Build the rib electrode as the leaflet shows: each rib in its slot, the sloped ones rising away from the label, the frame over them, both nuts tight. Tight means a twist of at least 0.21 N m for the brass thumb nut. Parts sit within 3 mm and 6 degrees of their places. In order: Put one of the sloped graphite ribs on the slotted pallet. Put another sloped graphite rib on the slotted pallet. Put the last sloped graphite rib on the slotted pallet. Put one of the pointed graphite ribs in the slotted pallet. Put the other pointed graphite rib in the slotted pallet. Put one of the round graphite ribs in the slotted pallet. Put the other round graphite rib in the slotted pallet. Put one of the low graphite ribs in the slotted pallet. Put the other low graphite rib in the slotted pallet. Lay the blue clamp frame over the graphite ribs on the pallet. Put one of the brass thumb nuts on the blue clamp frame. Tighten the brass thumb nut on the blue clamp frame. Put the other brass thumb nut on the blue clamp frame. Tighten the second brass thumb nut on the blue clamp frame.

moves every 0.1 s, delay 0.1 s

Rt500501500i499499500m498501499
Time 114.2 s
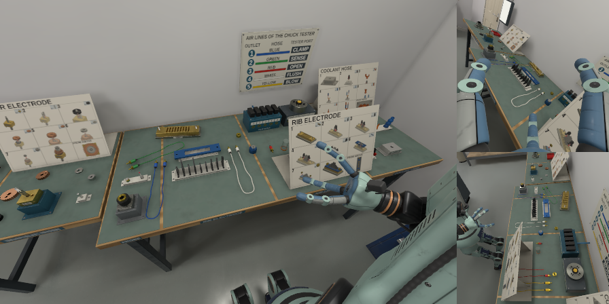C545 R552592321416506553553504584142t500418647i571541647m429541647e566511275

Rt500502500i495497501m486508492
Rt500520506i481489506m483510489
Rt500528507i481489505m483510488
Rt500528506i481489504m485509488
Rt500529502i484491501m488507489
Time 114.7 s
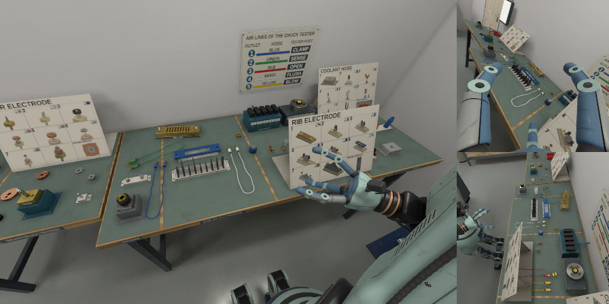C545 R552592321416506553553504584133t500440653i554531652m412551636e566511275

Rt500528500i487493500
Rt500528497i489494499
Rt500528494i492495498
Rt500520494i493496498
Rt500513495i494497498
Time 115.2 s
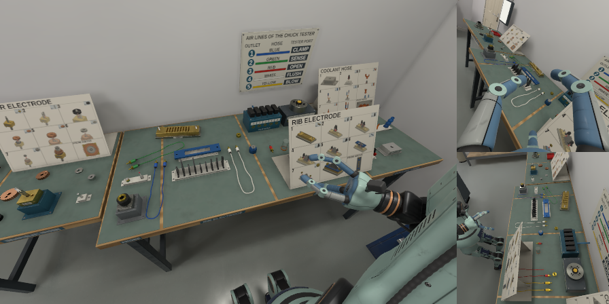C545 R552592321416506553553504584098t500484650i536521651m402556627e566511275

Ri494497497
Rt500502499i495497497
hold
Ri498499499 B501501500
B505505500
B510510500
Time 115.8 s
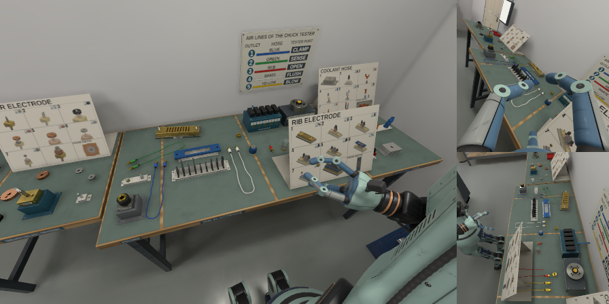C545 R552592321416506553553504584087t500492647i528516647m402557627e565512276

B515516500
B520520499
B524524499
B527528499
B530531499
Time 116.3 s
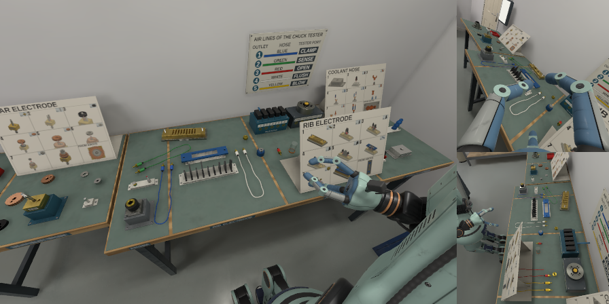C545 R552592321416506553553504584087t500492647i528516647m402557627e563512276

B532533499
B534535499
B535535499
B536536499
B536537500
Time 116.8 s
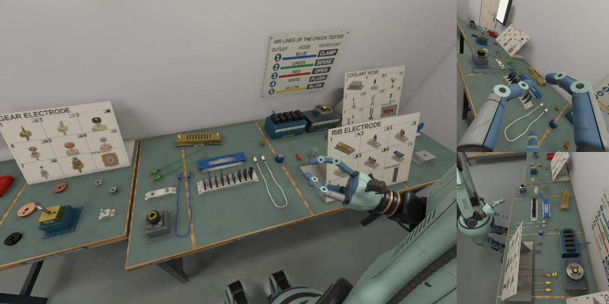C545 R552592321416506553553504584087t500492647i528516647m402557627e566511276

B535536500
B533533499
B530530499
B527527499
B523524499
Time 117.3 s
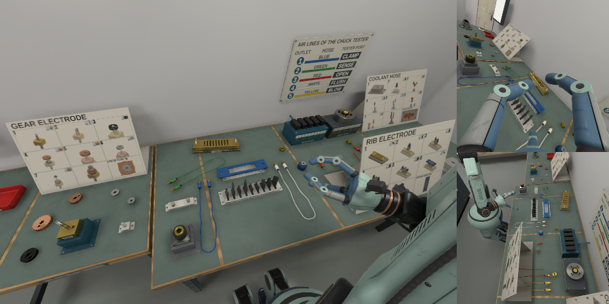C546 R552592321416507553553504584087t500492647i528516647m402557627e566511275

B518520499
B514515500
B510510500
B505505500
hold
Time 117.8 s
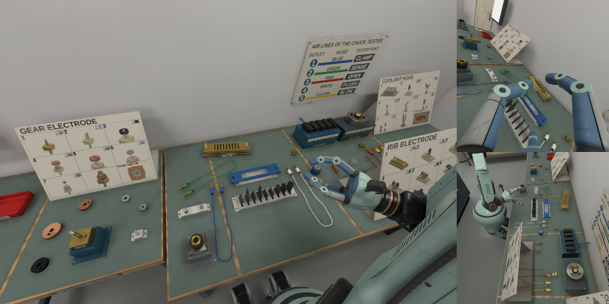C546 R552592321416507553553504584087t500492647i528516647m402557627e566511275

hold
hold
hold
hold
hold
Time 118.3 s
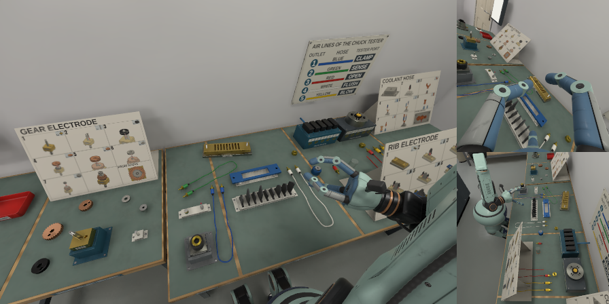C546 R552592321416506553553504584087t500492647i528516647m402557627e566511275

hold
R498502500497498500500
R496506500493495501500
R494510500487491501500
R492514500482488501500
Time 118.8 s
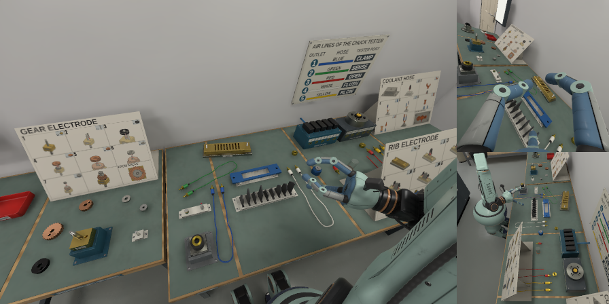C545 R551594321412511546547514587087t500492647i528516647m402557627e566512277

R490518499477485499500
R490521499474484497500
R492523500473484494500
R494523500472485492500
R496523501473487489500
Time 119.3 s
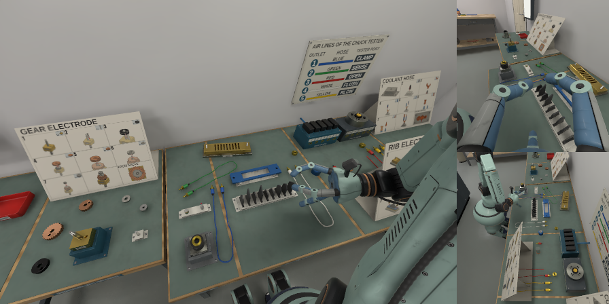C545 R546605319405529512525550583087t500492647i528516647m402557627e566515283

R497523503474488486500
R499524506475489483500
R500524508476490480500
R501524512478491477500
R502523516481493475500
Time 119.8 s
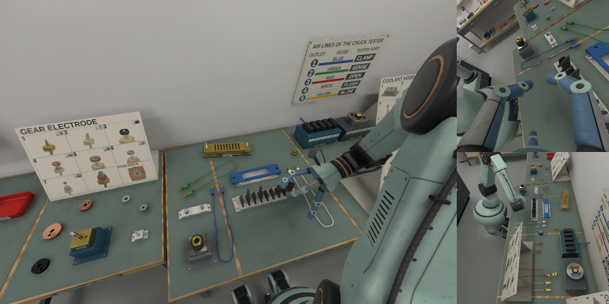C545 R546620321422554468532578554087t500492647i528516647m402557627e562520295

R502514520484495473500
R501505524488496471500
R499500528492498470500
R496499533495500470500
R493499538499501471500
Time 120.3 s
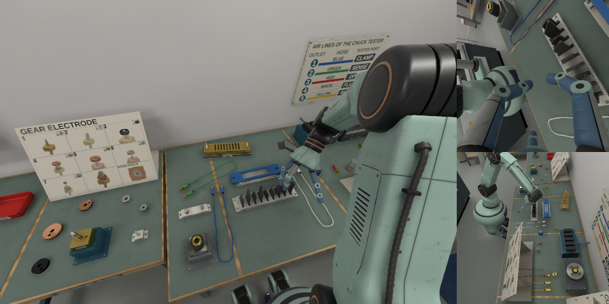C545 R547625335462577450568560541087t500492647i528516647m402557627e553523301

R490499541503502472500
R485499543507504473500
R480499546511505475500
R474499549514506477500
R469500550516507480500
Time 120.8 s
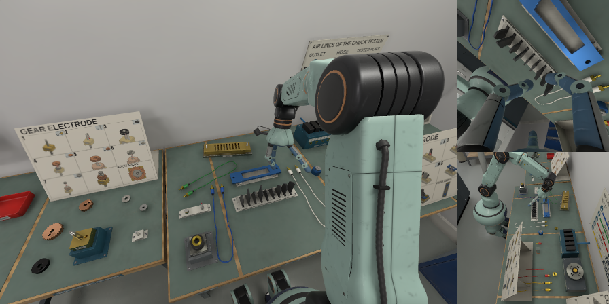C545 R539625360501593463591514540087t500492647i528516647m402557627e541527306

R462500549519507483500
R457500548521507486500
R453500545522507490500
R451500541522507493500
R447500537523507496500
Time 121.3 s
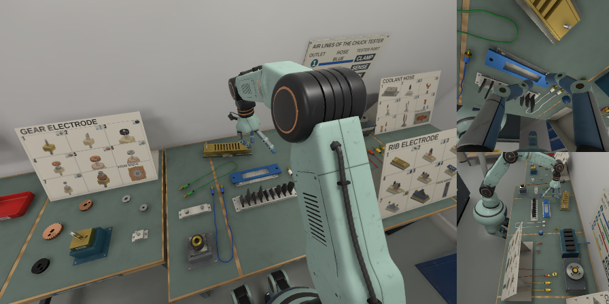C545 R519625384521597493594481527087t500492647i528516647m402557627e530533310

R444501534523507499500
R442501530522507502500
R442502525520506503500
R447501519518504504500
R453501514516503505500
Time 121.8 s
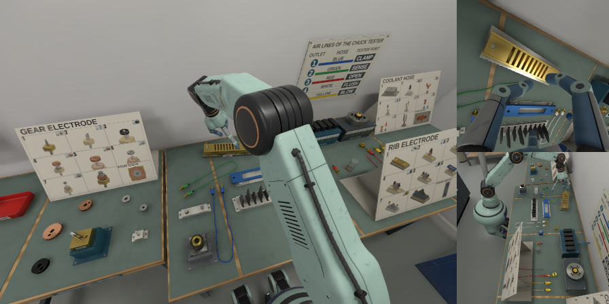C546 R488624402523593528597474505087t500492647i528516647m402557627e515541312

R468502509511503505500
R479502505507502504500
R491501502
hold
hold
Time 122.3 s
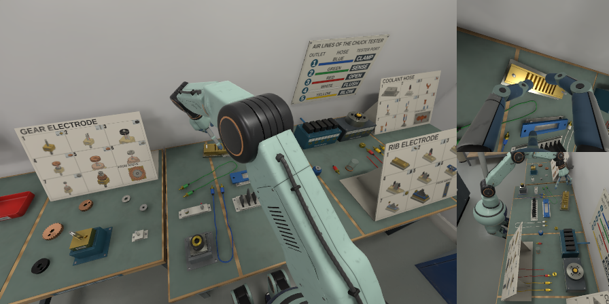C545 R474625406519589541598480498087t500492647i528516647m402557627e509545311

hold
R500501500
hold
R500501500
hold
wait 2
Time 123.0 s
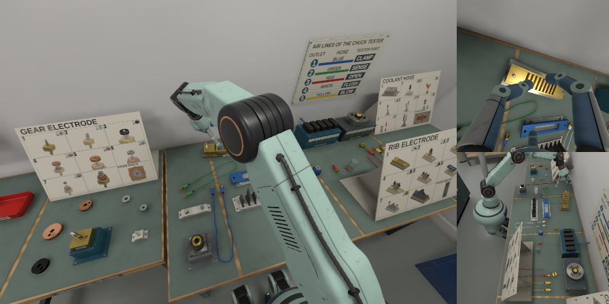C545 R474625406519589541598480498087t500492647i528516647m402557627e509545311

R500508503
R498518507
R497529510
R497536511
R498537509
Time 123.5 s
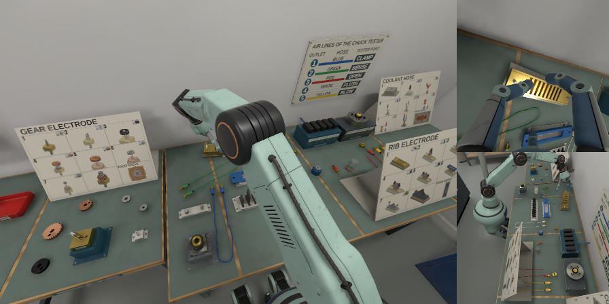C545 R474634409519589541598480498087t500492647i528516647m402557627e507550314

R499532505
R499524502
R500516500
R500507500
hold
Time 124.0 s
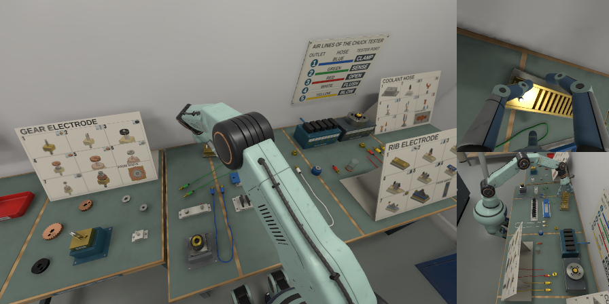C545 R473648411519589541598480498087t500492647i528516647m402557627e505559318

hold
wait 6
R501500497
R501500494
R501499492
R501499492
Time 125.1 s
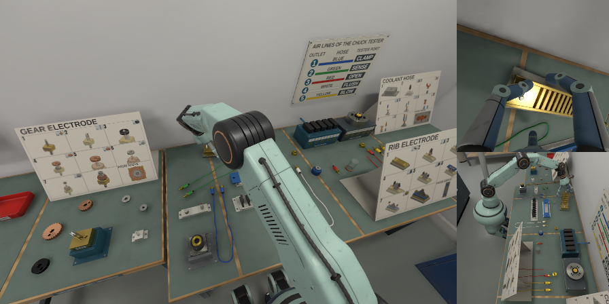C545 R474648409519589541598480498086t500492647i528516647m402557627e505556317

R501500492
R501501491500500500500
R502501487t500504498
R502501483t500507496
R503501481t500511494
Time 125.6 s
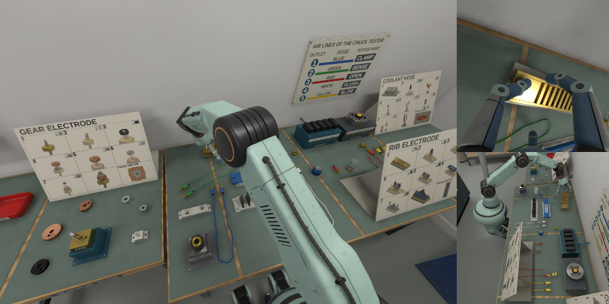C546 R474647406519589542598481497089t500488649i528516647m402557627e506552314

R504502480t500515492
R504502479t500519490
R504501480t500521489
R505500482t500521489
R506500485
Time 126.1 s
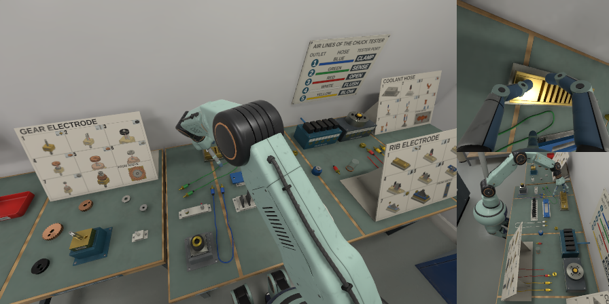C546 R475648399519589542598481497086t500493646i528516647m402557627e507548311

R506499489
Rt500512493
Rt500507496
R504499495t500499500
Rt500483508
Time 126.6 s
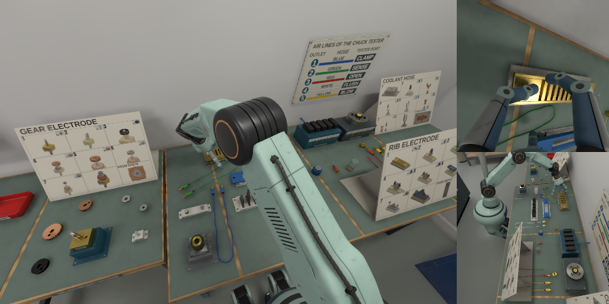C546 R476648397519589541598480497085t500505640i528516647m402557627e507546311

R498499503t500491505
R495497509t500490505
R495490510t500490505
R498477506t500490505
R501463500502497501500t500496502
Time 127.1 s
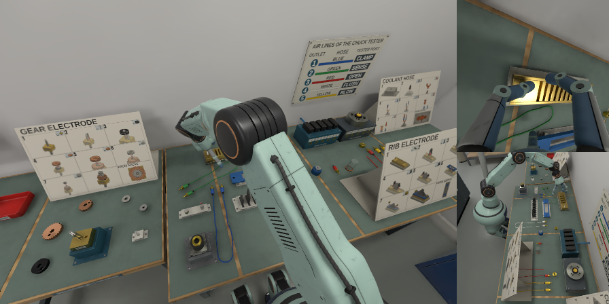C546 R475645399519589541598480498085t500494646i528516647m402557627e507547311

R504452495506490503500t500501500
R511451487508485503500t500503498
R522459474508482501500
R530473463506480498500t500501499
R533486457501480494500
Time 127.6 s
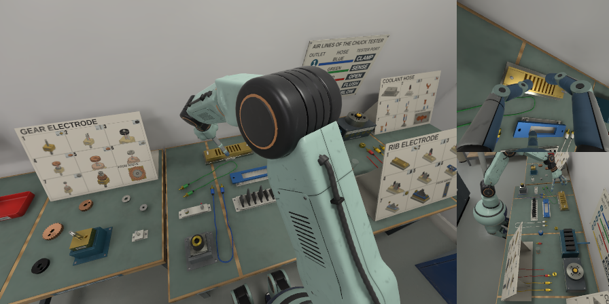C545 R480623393506584553597483516087t500491647i528516647m402557627e518527298

R536495454498480490500
R539499452498480488500
R540500450498480486500
R540501448497480484500
R540501448494479481500
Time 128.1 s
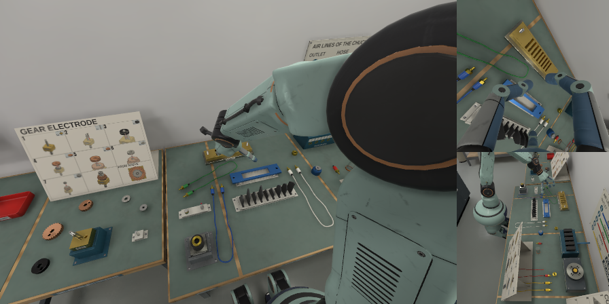C545 R500619368500584555579467551087t500492646i528516647m402557627e534511276

R541501449489479479500
R539501453483481479500
R535500458478483479500
R527500466479486483500
R518500476485489489500
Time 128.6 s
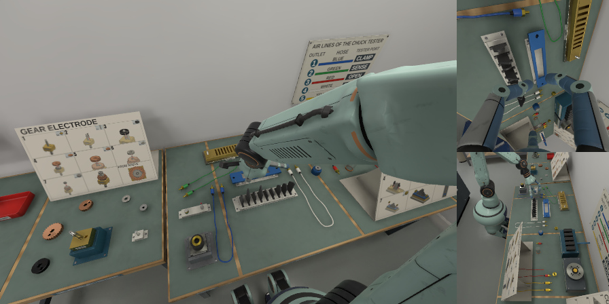C545 R523619339515593534535463586087t500492646i528516647m402557627e545506257

R510500487492494495500
R505501494496498498500
hold
hold
hold
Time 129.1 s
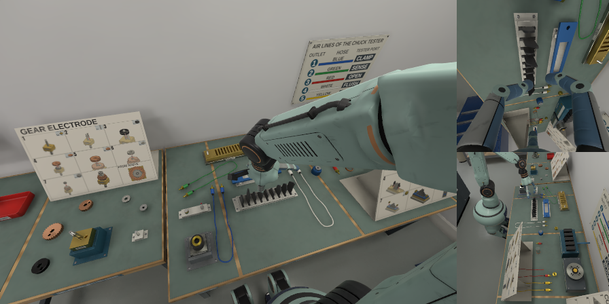C545 R527619333518595526526470592087t500492646i528516647m402557627e545505256

Rt500496499
hold
hold
Rt500496499
Rt500496499
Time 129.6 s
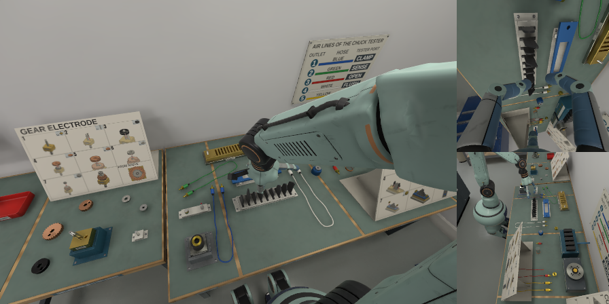C545 R527619333519595525526471592089t500488645i528516647m402557627e545505256

Rt500496499
Rt500494501
Rt500493501
Rt500493501
Rt500493501
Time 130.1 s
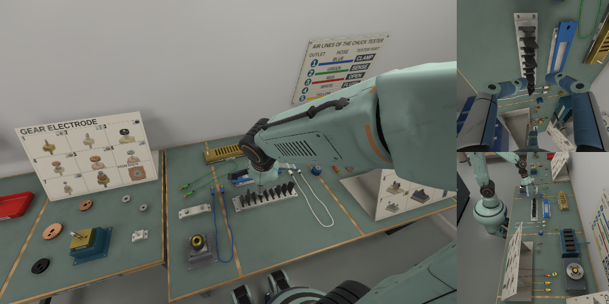C545 R527619333519595525526471592095t500479645i528516647m402557627e545505256

Rt500492501
Rt500492501
R501500501
R508502503
R518504506
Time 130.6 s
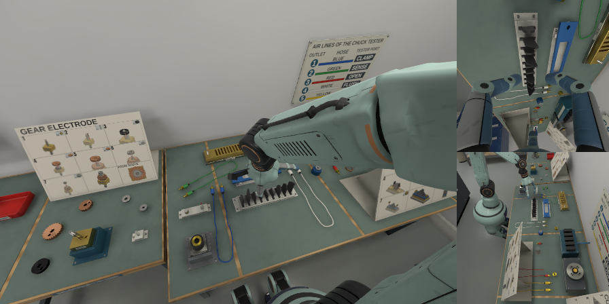C545 R527619333519595525526471592102t500469647i528516647m402557627e545505256

R529508510503500499500
R538510513506500499500
R543511515509500498500
R547513516508500497500
R545515517496501496500
